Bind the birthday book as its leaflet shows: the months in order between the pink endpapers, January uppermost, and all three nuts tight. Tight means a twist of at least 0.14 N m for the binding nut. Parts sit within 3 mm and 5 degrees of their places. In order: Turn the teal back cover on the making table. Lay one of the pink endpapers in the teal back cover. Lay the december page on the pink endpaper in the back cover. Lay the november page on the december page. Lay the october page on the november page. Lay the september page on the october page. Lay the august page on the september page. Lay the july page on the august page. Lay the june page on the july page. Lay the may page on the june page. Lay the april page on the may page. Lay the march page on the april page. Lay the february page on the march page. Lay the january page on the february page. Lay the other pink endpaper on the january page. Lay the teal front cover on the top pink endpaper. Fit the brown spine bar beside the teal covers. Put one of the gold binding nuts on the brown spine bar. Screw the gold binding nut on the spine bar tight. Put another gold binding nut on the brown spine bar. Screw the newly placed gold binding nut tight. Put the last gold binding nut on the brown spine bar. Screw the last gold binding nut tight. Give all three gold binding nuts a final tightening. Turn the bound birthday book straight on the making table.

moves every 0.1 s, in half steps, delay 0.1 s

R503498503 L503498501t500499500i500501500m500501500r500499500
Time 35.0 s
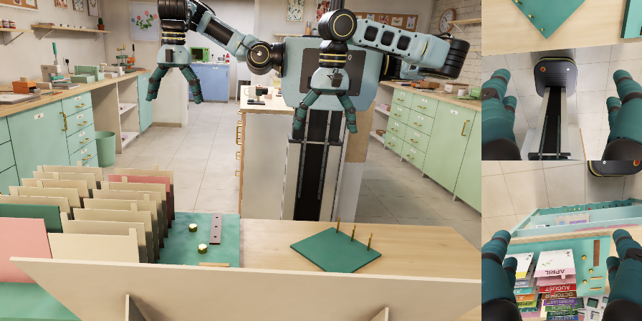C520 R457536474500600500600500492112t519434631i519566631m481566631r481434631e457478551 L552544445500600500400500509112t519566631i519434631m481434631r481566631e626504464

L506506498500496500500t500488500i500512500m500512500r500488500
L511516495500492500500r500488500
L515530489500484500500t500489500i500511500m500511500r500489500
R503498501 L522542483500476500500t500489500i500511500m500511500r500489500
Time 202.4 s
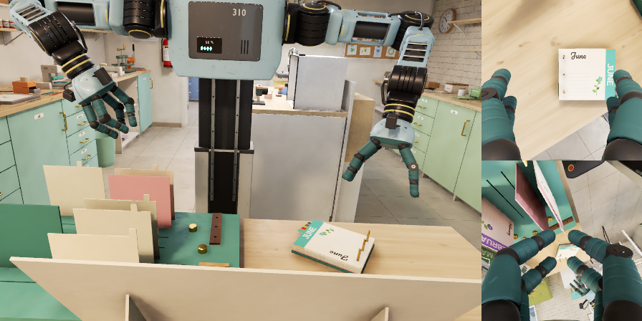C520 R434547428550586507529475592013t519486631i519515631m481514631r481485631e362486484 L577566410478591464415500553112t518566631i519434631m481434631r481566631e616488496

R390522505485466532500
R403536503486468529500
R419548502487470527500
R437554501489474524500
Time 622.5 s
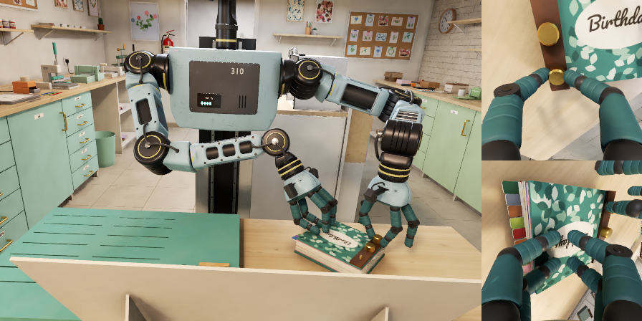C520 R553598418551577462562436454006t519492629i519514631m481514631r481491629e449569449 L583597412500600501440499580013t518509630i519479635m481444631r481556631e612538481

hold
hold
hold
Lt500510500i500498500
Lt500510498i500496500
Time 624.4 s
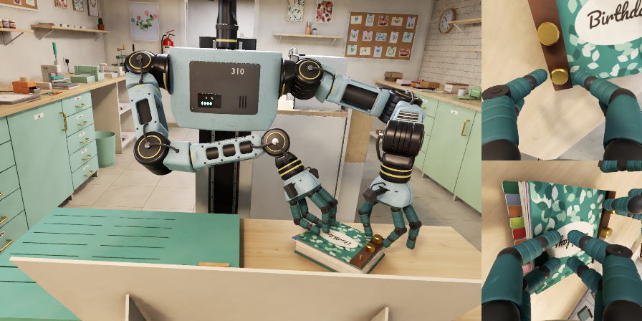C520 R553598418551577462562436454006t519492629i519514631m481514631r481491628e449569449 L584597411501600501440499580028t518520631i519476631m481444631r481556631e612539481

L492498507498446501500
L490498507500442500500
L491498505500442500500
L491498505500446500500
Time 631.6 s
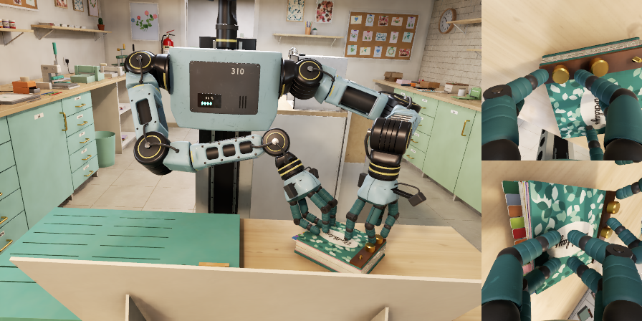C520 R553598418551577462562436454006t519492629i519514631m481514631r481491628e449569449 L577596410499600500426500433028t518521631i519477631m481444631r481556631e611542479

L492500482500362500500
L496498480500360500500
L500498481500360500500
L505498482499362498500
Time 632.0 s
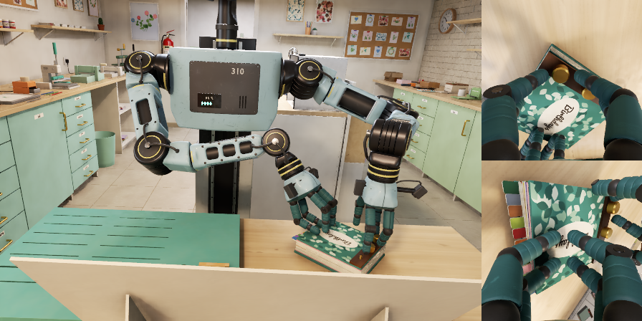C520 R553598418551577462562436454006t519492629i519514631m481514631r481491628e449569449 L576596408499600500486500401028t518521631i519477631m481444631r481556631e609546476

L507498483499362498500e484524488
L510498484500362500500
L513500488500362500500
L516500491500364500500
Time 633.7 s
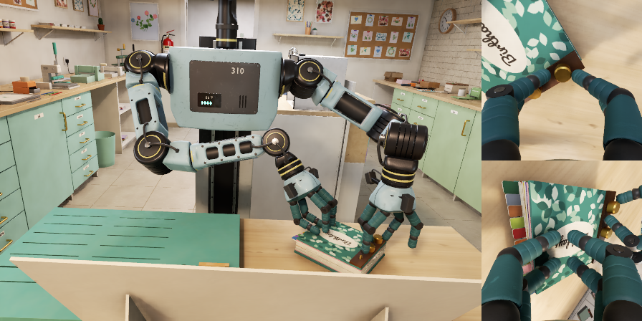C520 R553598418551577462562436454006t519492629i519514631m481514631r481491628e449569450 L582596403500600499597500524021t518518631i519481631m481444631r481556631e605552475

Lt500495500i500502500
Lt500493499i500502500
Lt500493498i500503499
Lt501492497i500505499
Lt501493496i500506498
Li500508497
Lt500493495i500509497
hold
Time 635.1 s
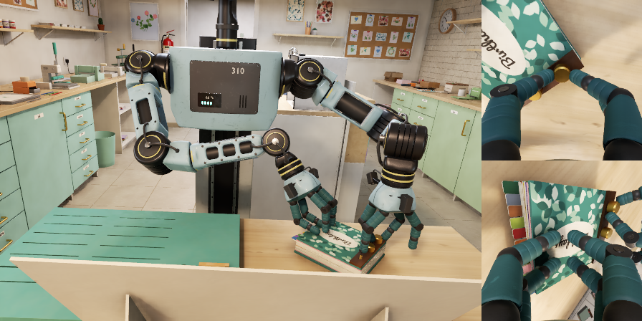C520 R553598418551577462562436454006t519492629i519514631m481514631r481491629e449569450 L581596403500600499599500515015t519516629i519484631m481444631r481556631e605552475

L481498506500592500500
L482498508500594500500
L483500507500588500500
L486500509500576500500
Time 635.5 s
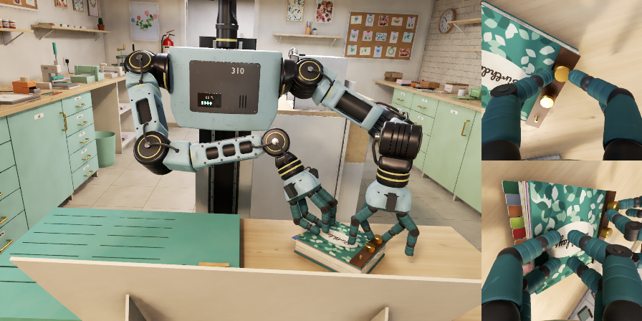C520 R552598418551577462562436454006t519492629i519514631m481514631r481491628e449569450 L579596403500600499596500472014t519515629i519484631m481444631r481556631e606551474

L492500507500550500500
L495500506500526500500
hold
L499500503
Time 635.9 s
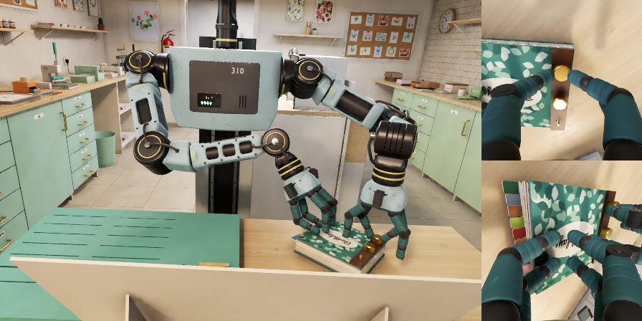C520 R552598418551577462562436454006t519492629i519514631m481514631r481491628e449569450 L577596403500600499577499436013t519514628i519484631m481444631r481556631e606550474

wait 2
Lt500503500i500495499
Lt500504500i500496499
Lt500505500i500496499
Lt500503500i500494500
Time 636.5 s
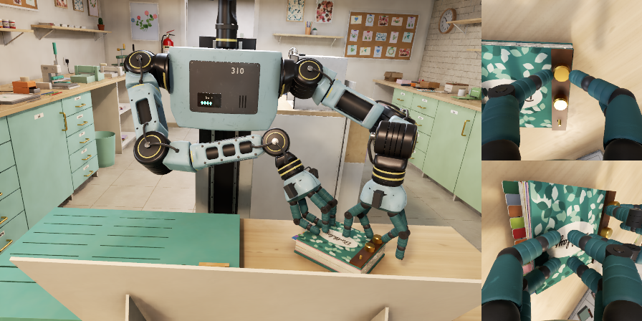C520 R552598418551577462562436454006t519492629i519514631m481514631r481491628e449569450 L577596403500600499577499436017t519515628i519482631m481444631r481556631e606549474

Lt500500501
hold
L498498501t500500502i500499501
hold
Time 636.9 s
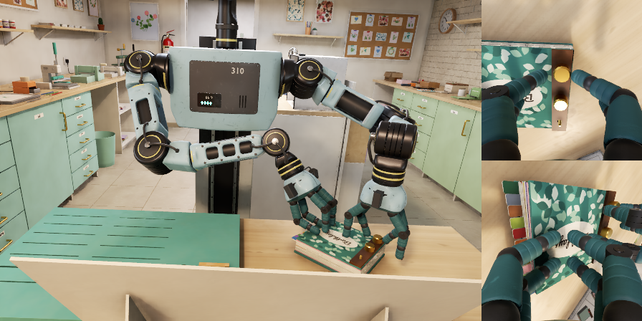C520 R552598418551577462562436454006t519492629i519514631m481514631r481491628e449569450 L577596404500600499577499436026t519518630i519476631m481444631r481556631e606550474

Lt500501501
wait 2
L500500500500492500500
L504500499500482500500
L506500498500470500500
L508500500500462500500
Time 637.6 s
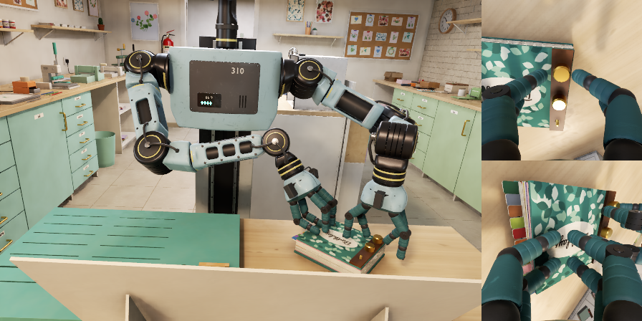C520 R552598418551577462562436454006t519492629i519514631m481514631r481491628e449569450 L578596403500600499580500440026t519519630i519476631m481444631r481556631e606550474

L508500500500460500500
L508502500500462500500
L506500500500466500500
L504500501500472500500
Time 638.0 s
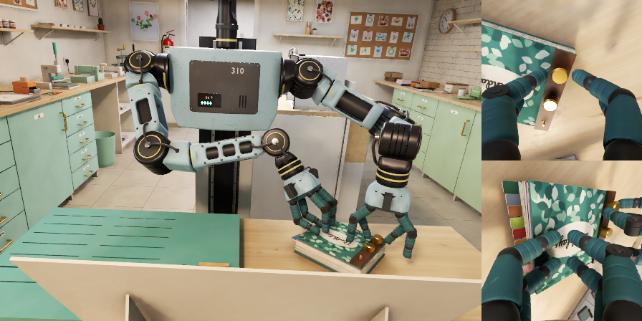C520 R552598418551577462562436454006t519492629i519514631m481514631r481491628e449569450 L579596403500600499591500459026t519519630i519476631m481444631r481556631e606550474

L501500502500482500500
hold
hold
L498498501
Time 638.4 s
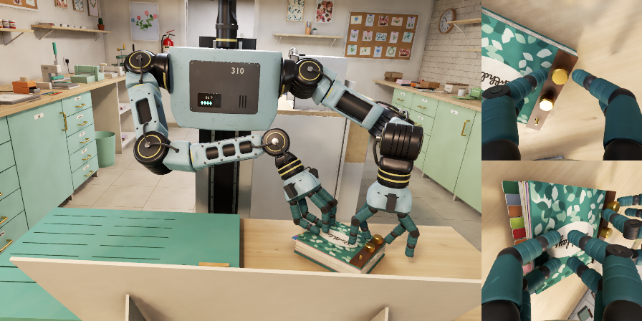C520 R552598418551577462562436454006t519492629i519514631m481514631r481491629e449569450 L580597403500600499595500469026t519519630i519476631m481444631r481556631e606550475

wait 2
Lt499492500i500506501
hold
Lt500494501i500507501
Lt500495500i500508499
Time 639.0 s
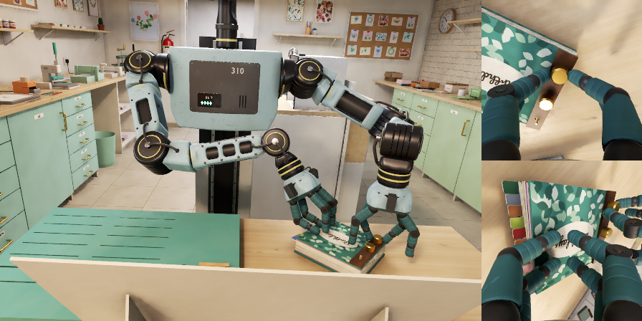C520 R552598418551577462562436454006t519492629i519514631m481514631r481491629e449569450 L580597403500600499595500469017t518514631i519481632m481444631r481556631e606550474

Lt500493499i500509499
Lt500491498i500509498
Lt500489497
Lt500488496i500509498
Lt500488494
Lt500488493
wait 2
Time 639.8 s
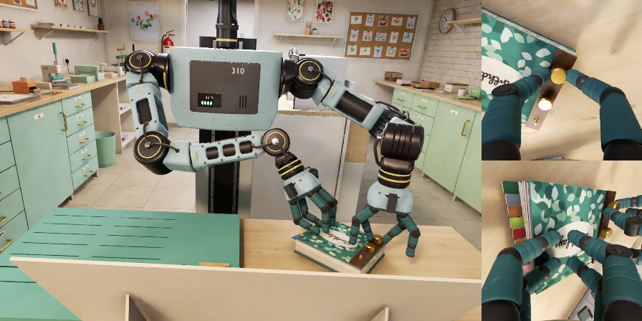C520 R552598418551577462562436454006t519492629i519514631m481514631r481491629e449569450 L580597403500600499595500469014t519511631i519481634m481444631r481556631e606550474

hold
L494498502500514500500
L492498502500528500500
L491498505499538498500
L489500505499542498500
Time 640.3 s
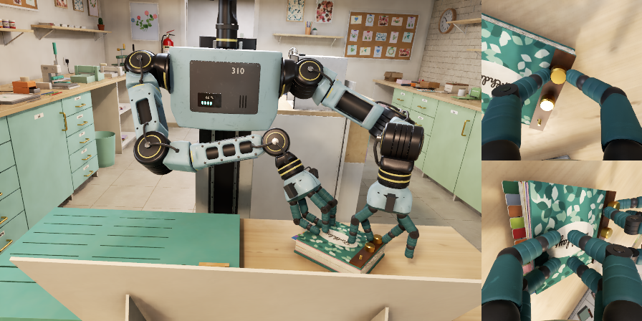C520 R552598418551577462562436454006t519492629i519514631m481514631r481491629e449569450 L580597403499600499592500460014t519511631i519481634m481444631r481556631e606550474

L489500505499544498500
L489500505500542500500
L491498505500532500500
hold
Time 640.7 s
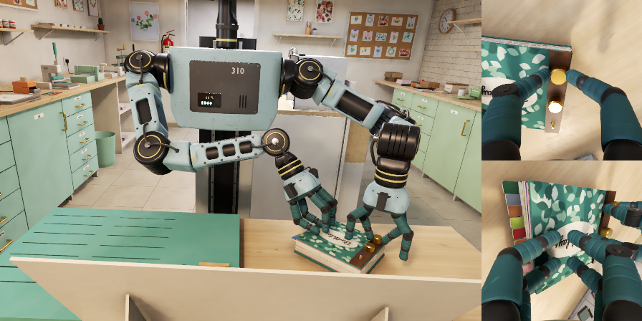C520 R552598418551577462562436454006t519491629i519514631m481514631r481491629e449569450 L579597403500600499581500442014t519511631i519481634m481444631r481556631e606549474

hold
hold
hold
L495498504500514500500
L492498507500528500500
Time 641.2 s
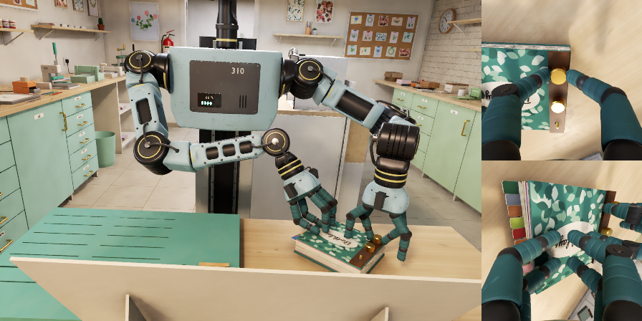C520 R552598418551577462562436454006t519491629i519514631m481514631r481491629e449569450 L578597403500600499576500436014t519511631i519481634m481444631r481556631e606549474

L492498507500540500500
L490498507500544500500
L492498507500544500500
L492498507500542500500
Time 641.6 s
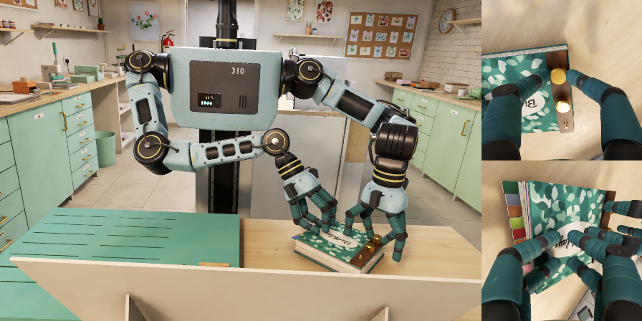C520 R552598418551577462562436454006t519491629i519514631m481514631r481491629e449569450 L578597404499600500563500423014t519511631i519481634m481444631r481556631e607549474

L494498506500530500500
hold
hold
hold
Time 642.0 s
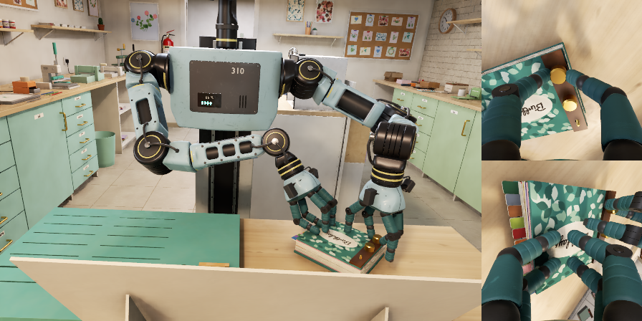C520 R552598418551577462562436454006t519491629i519514631m481514631r481491629e449569450 L577597404499600500548500412014t519511631i519481634m481444631r481556631e607548475

hold
Lt500511500i500495500
Lt500511499i500492500
L497498503t500511498i500491500
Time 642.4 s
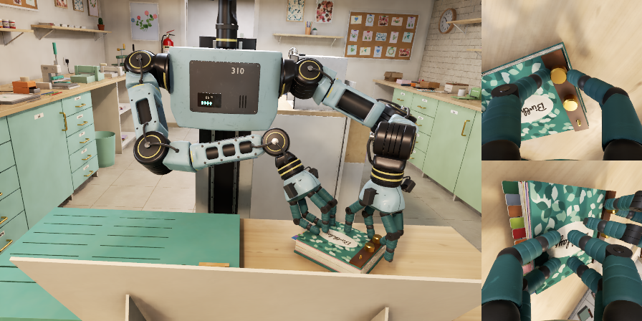C520 R552598418551577462562436454006t519491629i519514631m481514631r481491629e449569450 L577597405499600500547500412019t519515630i519480634m481444631r481556631e607548475

Lt500505500i500495499
Lt500500501i500500498
Lt500497502i500503498
hold
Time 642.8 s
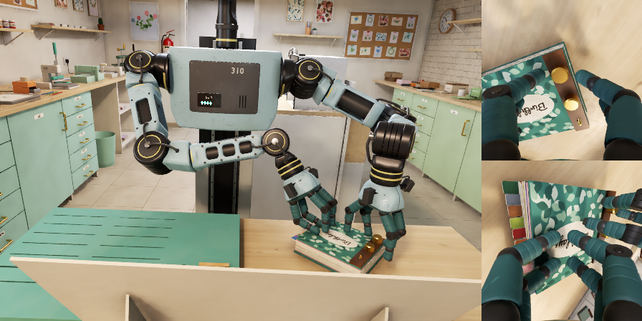C520 R552598418551577462562436454006t519491629i519514631m481514631r481491629e449569450 L577597405499600500547500412032t519522630i519474633m481444631r481556631e607548475

hold
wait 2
L500498500500490500500
L501500497500478500500
L503500495499464498500
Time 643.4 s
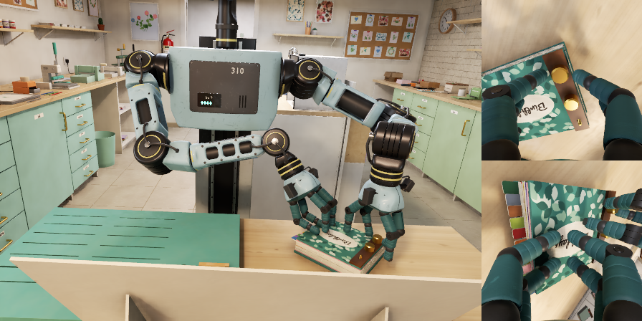C520 R552598418551577462562436454006t519491629i519514631m481514631r481491629e449569450 L577597405499600500548500412027t519520631i519476632m481444631r481556631e607548475

L503500495499454498500e495512497
L505498496500448500500
L507498496498444501500
L507498496498444501500
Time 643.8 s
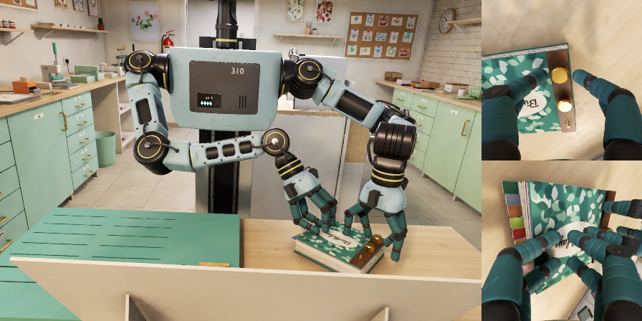C520 R552598418551577462562436454006t519491629i519514631m481514631r481491629e449569449 L577597404500600500567500426027t519520631i519476632m481444631r481556631e606549474

L507498496500444500500
L508498498500446500500
L506500498500450500500
L506500500500458500500
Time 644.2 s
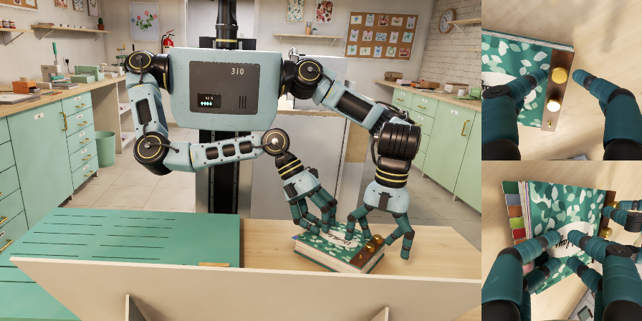C520 R552598418551577462562436454006t519491629i519514631m481514631r481491629e449569449 L579596403499600499587500451027t519520631i519476632m481444631r481556631e606550474

L504500501500466500500
L503500501500478500500
hold
hold
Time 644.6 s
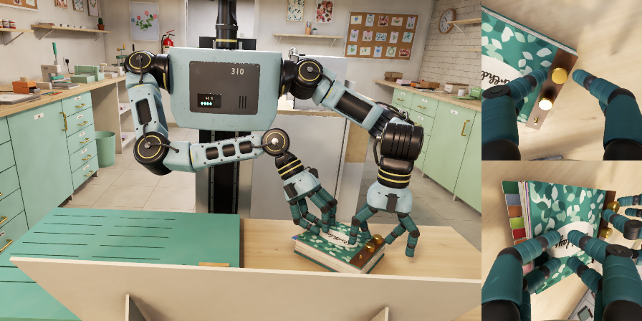C520 R552598418551577462562436454006t519491629i519514631m481514631r481491629e449569449 L580597403500600499595500470027t519520631i519476632m481444631r481556631e606551475

hold
hold
Lt500491500i500507501
hold
Li500507500
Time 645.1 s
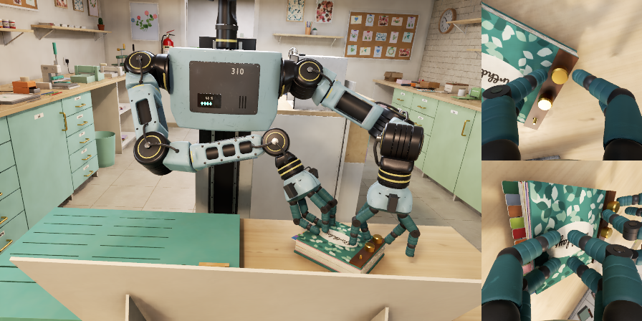C520 R552598418551577462562436454006t519491629i519514631m481514631r481491629e449569449 L580597403500600499596500472027t519519631i519476632m481444631r481556631e606551475

Lt500496499i500509499
Lt500494498i500509499
Lt500492498i500509499
Lt499491497i500510498
Lt499489496
Lt499488495
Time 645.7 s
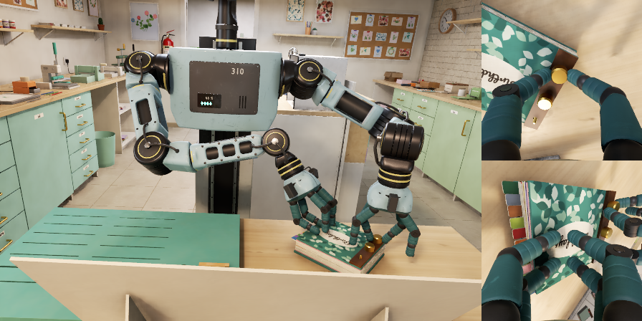C520 R552598418551577462562436454006t519491629i519514631m481514631r481491629e449569449 L580597403500600499596500472014t518512632i519482634m481444631r481556631e606551475

Lt500488494
hold
hold
L494500502499516498500
L492498502499530498500
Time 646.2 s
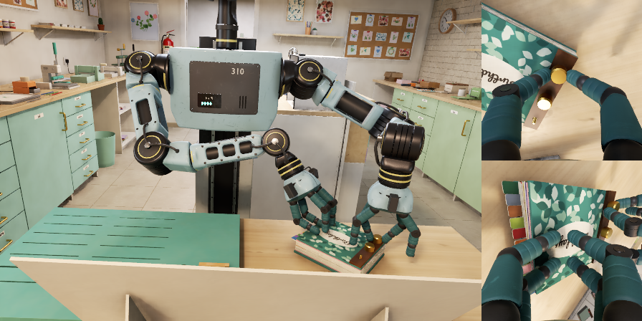C520 R552598418551577462562436454006t519491629i519514631m481514631r481491629e449569449 L580597403499600499596500472014t518512631i519482634m481444631r481556631e606551475

L490498503499542498500
L489498504500548500500
L489498505500548500500
L489498505500546500500
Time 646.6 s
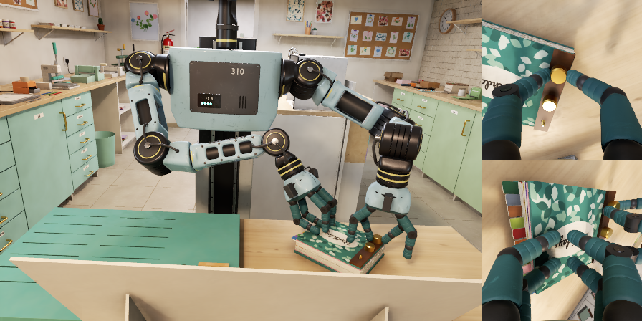C520 R552598418551577462562436454006t519491629i519514631m481514631r481491629e449569449 L579597403500600499589500454014t518511631i519482634m481444631r481556631e606550474

L491498505499534498500
hold
hold
hold
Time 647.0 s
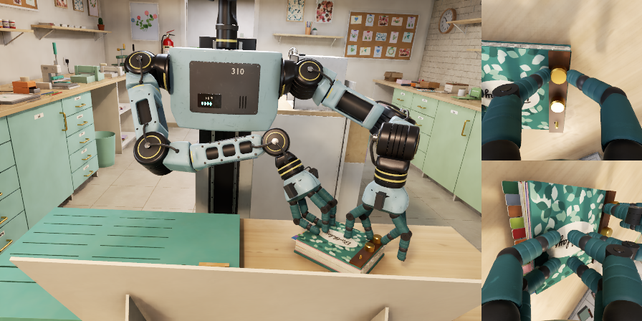C520 R552598418551577462562436454006t519491629i519514631m481514631r481491629e449569449 L578597403500600499578500437014t518511631i519482634m481444631r481556631e606550474

hold
L495498504500514500500
L493498504500530500500
L492498507500542500500
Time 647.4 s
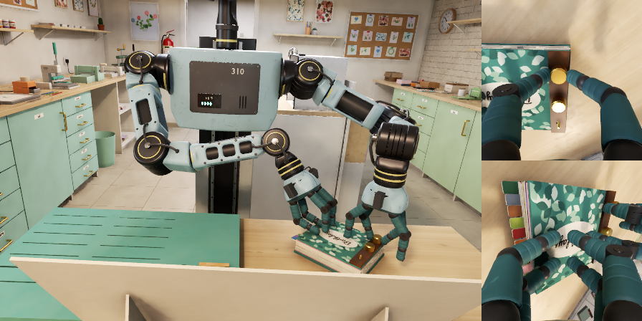C520 R552598418551577462562436454006t519491629i519514631m481514631r481491629e449569449 L578597403500600500574500433014t518511631i519482634m481444631r481556631e606550474

L492498507500548500500
L492498507498548501500
L492498509498546501500
L494498506500534500500
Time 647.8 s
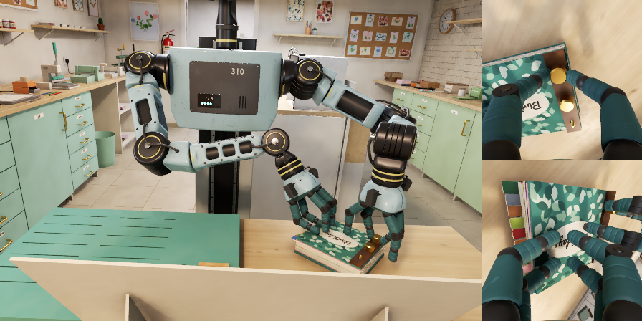C520 R552598418551577462562436454006t519491629i519514631m481514631r481491629e449569449 L577597404499600499554500416014t518511631i519481634m481444631r481556631e607549474

hold
hold
hold
hold
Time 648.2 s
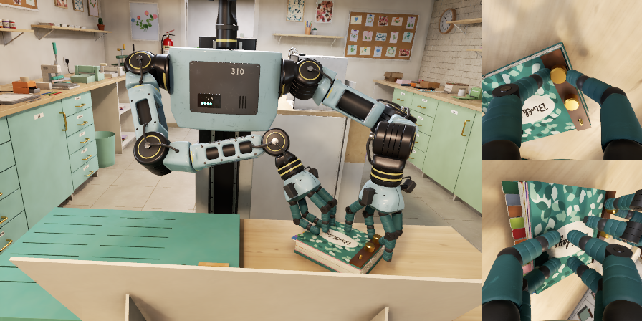C520 R552598418551577462562436454006t519491629i519514631m481514631r481491629e449569449 L577597405499600500544500410014t518511631i519481634m481444631r481556631e607548475

Lt500508500i500496500
Lt500512499i500493500
Li500491500
Lt500507500i500495499
Lt500500501i500500498
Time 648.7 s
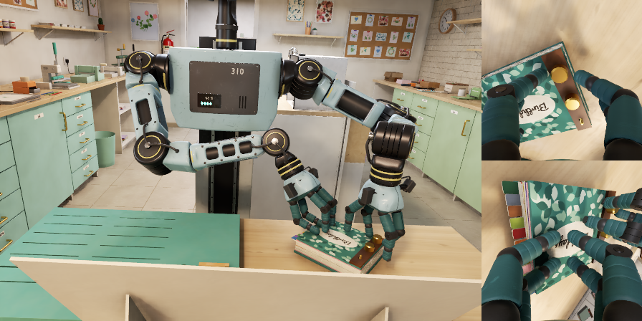C520 R552598418551577462562436454006t519491629i519514631m481514631r481491629e449569449 L576597405499600500544500410031t518522630i519475634m481444631r481556631e607548475

Lt500497501
hold
Li500501499
hold
Li500500499
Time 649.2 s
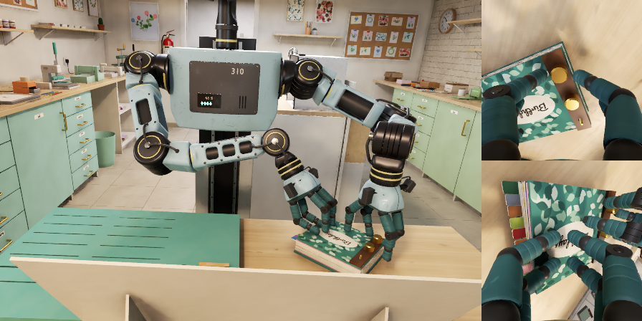C520 R552598418551577462562436454006t519491629i519514631m481514631r481491629e449569449 L577597405499600500544500410027t518520631i519476631m481444631r481556631e607548475

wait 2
L500498500500488500500
L501498497500474500500
L503500497500460500500
L503500497499450498500
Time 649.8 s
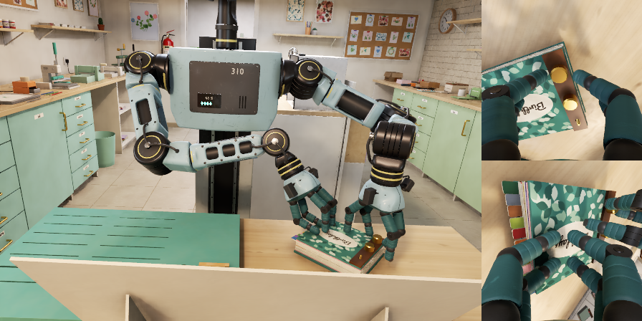C520 R552598418551577462562436454006t519491629i519514631m481514631r481491629e449569449 L577596404499600500549500413028t518520631i519476631m481444631r481556631e607548475

L506500498499442498500
L506498498500438500500
L507498496500436500500
L507500496500438500500
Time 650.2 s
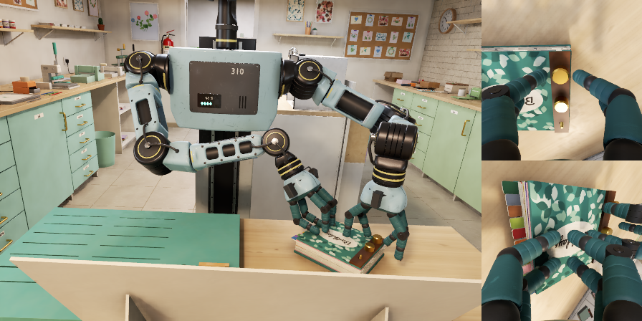C520 R552598418551577462562436454006t519491629i519514631m481514631r481491629e449569449 L578596404500600500576500435028t518520631i519476631m481444631r481556631e607549474

L507500496500440500500
L506500498500446500500e494512500
L506498498500454500500
L506498500499462498500
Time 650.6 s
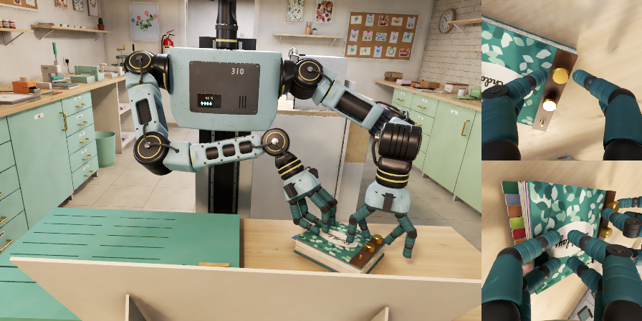C520 R552598418551577462562436454006t519491629i519514631m481514631r481491629e449569449 L579597403500600499593500464028t518520631i519476631m481444631r481556631e606550474

L504498501499476498500
hold
L498500501
L498500501
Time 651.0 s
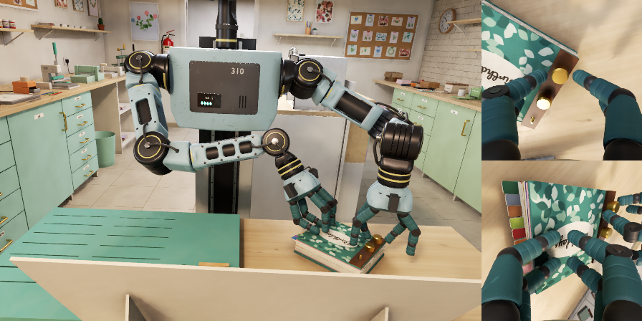C520 R552598418551577462562436454006t519491629i519514631m481514631r481491629e449569449 L580596403500600499597499477028t518520631i519476631m481444631r481556631e606551474

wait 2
Lt500491500i500506501
hold
Li500506501
Lt501495499i500507500
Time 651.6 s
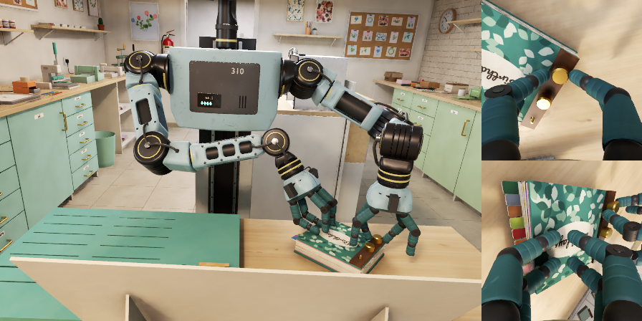C520 R552598418551577462562436454006t519491629i519514631m481514631r481491629e449569449 L580597403501600499597499477018t518514631i519480632m481444631r481556631e605551474

Lt501493498i500507500
Lt501492498i500507500
Lt501490497i500507500
Lt500489496i500509499
Lt499488495
Lt499487493
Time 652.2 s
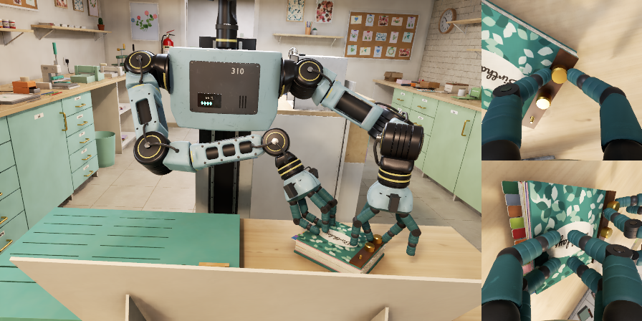C520 R552598418551577462562436454006t519491629i519514631m481514631r481491629e449569449 L580596403500600499597499477014t519512632i519482634m481444631r481556631e605551474

hold
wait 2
L492500502500516500500
L490500503500534500500
L489500504500548500500
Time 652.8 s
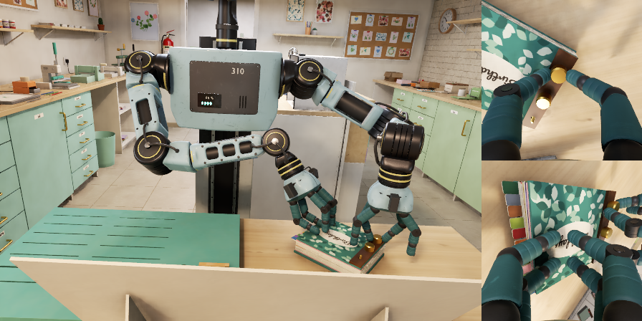C520 R552598418551577462562436454006t519491629i519514631m481514631r481491629e449569449 L580596403500600500596500473014t518512631i519481634m481444631r481556631e606551474

L487500506500550500500
L489500505500538500500
hold
hold
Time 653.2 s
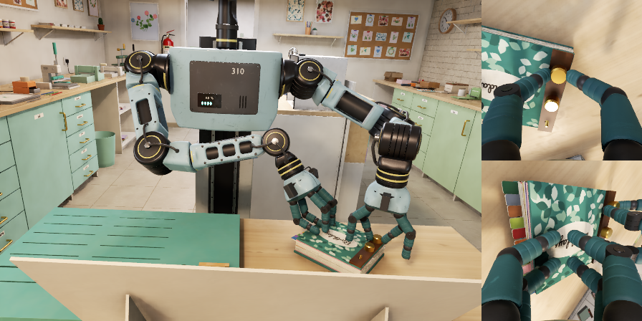C520 R552598418551577462562436454006t519491629i519514631m481514631r481491629e449569449 L579597403500600500587500450014t518511631i519481634m481444631r481556631e606550474

hold
hold
L493500504500518500500
L491500505498534501500
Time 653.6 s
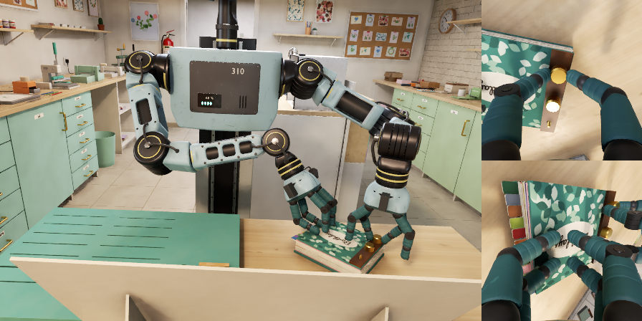C520 R552598418551577462562436454007t519491629i519514631m481514631r481491629e449569449 L579597403500600500585500448014t518511631i519481634m481444631r481556631e606550474

L490500507498548501500
L490500507499550498500
L492500507499538498500
hold
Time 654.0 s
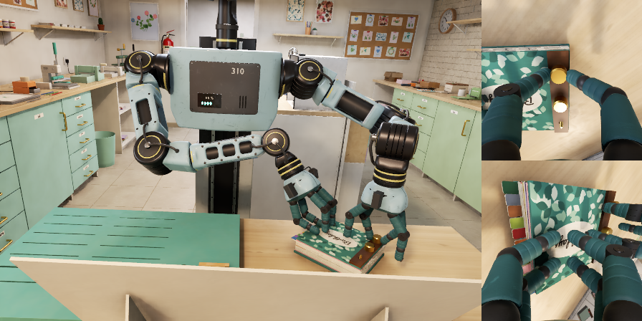C520 R552598418551577462562436454007t519491629i519514631m481514631r481491629e449569449 L578597404499600499572500431014t518511631i519481634m481444631r481556631e606550474

hold
hold
hold
L495500504500518500500
